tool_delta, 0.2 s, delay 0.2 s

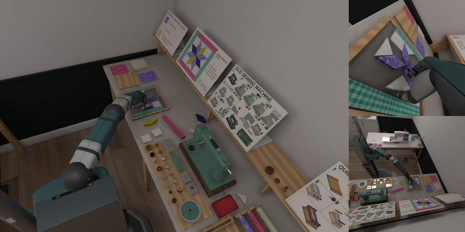R -131 1208 1150, 29 96 3, -13 0 99, 16, tips 14 25 124, 16 69 125, 7 44 68. Base. Camera 1247, 5 75 66, 100 -7 0

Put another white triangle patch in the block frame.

R487496507500500502485t501503499i500497500m500500501 B500500500
